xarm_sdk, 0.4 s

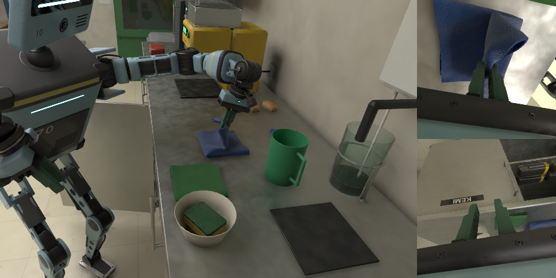R 423 -184 131, 29 37 -88, -78 62 0, 26. L 552 376 89, -19 -20 -96, -69 -67 27, 8. Camera 944 -434 568, -42 74 -52, 85 53 8
right.set_servo_cartesian([423.1, -184.4, 130.6, 179.7, 27.8, -128.6])
right.set_gripper_position(204)
left.set_servo_cartesian([552.2, 376.1, 89.0, 164.1, -0.6, -45.8])
left.set_gripper_position(64)

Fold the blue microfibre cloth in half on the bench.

right.set_servo_cartesian([423.4, -184.2, 130.5, 179.7, 27.7, -128.5])
left.set_servo_cartesian([565.5, 387.9, 45.8, 165.2, -0.4, -45.9])
left.set_gripper_position(250)
